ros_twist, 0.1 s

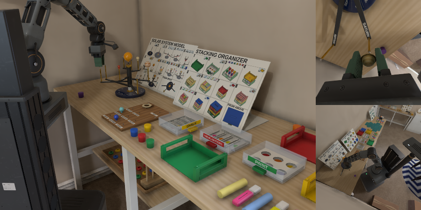R 443 -204 937, 0 0 -100, -100 5 0, 31. Base. Camera -1048 -607 1285, 93 6 -37, 5 -100 -2

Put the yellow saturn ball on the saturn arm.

twist: {linear: {x: 0.001, y: 0.001, z: -0.007}, angular: {x: 0.00, y: 0.00, z: 0.00}}
gripper: {position: 0.027}
cmd_vel: {linear: {x: 0.000, y: 0.000}, angular: {z: 0.00}}
